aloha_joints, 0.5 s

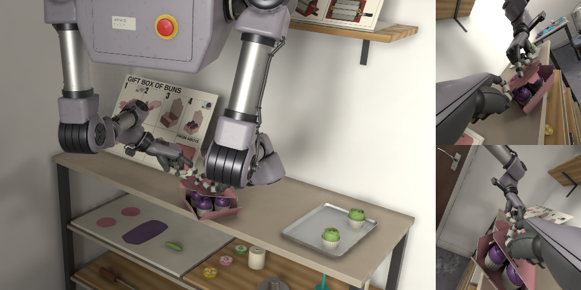R joints -23 -6 105 55 -65 -80, 282 -58 68, 11 38 -92, 47 79 39, 0, tips 32 78 94, 27 111 121, 5 40 64, -11 38 58, -27 36 55. L joints -12 -5 99 49 -74 -82, 343 74 74, 10 -29 -95, -30 90 -30, 0, tips 33 -78 95, 26 -110 121, 5 -40 63, -11 -38 58, -27 -36 55. Torso joints 680. Base. Camera -1046 -421 764, 90 24 -36, 28 -96 4
[-0.202, -0.095, 1.734, 0.847, -1.295, -1.423, 0.00, 0.033, -0.078, 0.095, 0.026, -0.110, 0.121, 0.005, -0.040, 0.063, -0.011, -0.038, 0.058, -0.027, -0.036, 0.055, -0.408, -0.107, 1.825, 0.963, -1.128, -1.390, 0.00, 0.032, 0.078, 0.094, 0.027, 0.111, 0.121, 0.005, 0.040, 0.064, -0.011, 0.038, 0.058, -0.027, 0.036, 0.055, 0.680, 0.000, 0.000, 0.000]

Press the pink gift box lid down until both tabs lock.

[-0.205, -0.094, 1.721, 0.855, -1.284, -1.435, 0.00, 0.033, -0.078, 0.096, 0.026, -0.110, 0.122, 0.005, -0.040, 0.063, -0.011, -0.038, 0.058, -0.027, -0.036, 0.055, -0.610, 0.046, 2.049, 0.978, -1.014, -1.354, 0.00, 0.032, 0.078, 0.095, 0.026, 0.111, 0.121, 0.005, 0.040, 0.064, -0.011, 0.038, 0.058, -0.027, 0.037, 0.055, 0.680, 0.000, 0.000, 0.000]
